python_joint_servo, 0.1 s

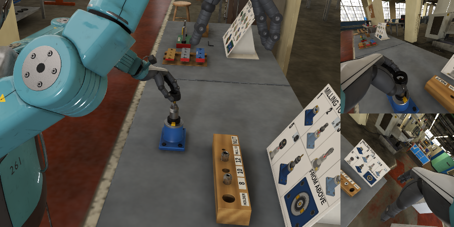R joints 126 2 -43 44 48 -113 29, 564 -104 529, 0 0 -100, 100 0 0, 96, tips 15 -12 123, 21 106 124, 4 106 125. L joints 110 85 -108 131 36 -77 137, 493 414 181, 58 -21 -79, -34 -94 0, 36, tips 16 -22 124, 22 -73 125, 4 -73 125. Torso joints 307. Base. Camera 450 -661 691, 3 88 -48, 100 -2 3
right.servo_j([2.193, 0.030, -0.756, 0.761, 0.831, -1.967, 0.510])
right.gripper.move(0.096)
right.move_thumb(0.015, -0.012, 0.123)
right.move_index(0.021, 0.106, 0.124)
right.move_middle(0.004, 0.106, 0.125)
left.servo_j([1.922, 1.484, -1.884, 2.282, 0.635, -1.335, 2.398])
left.gripper.move(0.036)
left.move_thumb(0.016, -0.022, 0.124)
left.move_index(0.022, -0.073, 0.125)
left.move_middle(0.004, -0.073, 0.125)
torso.move(0.307)
base.move(0.000, 0.000, 0.000)

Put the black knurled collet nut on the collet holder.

left.servo_j([1.899, 1.481, -1.895, 2.279, 0.608, -1.322, 2.419])
left.gripper.move(0.021)
left.move_thumb(0.018, -0.039, 0.120)
left.move_index(0.020, -0.061, 0.123)
left.move_middle(0.004, -0.068, 0.124)
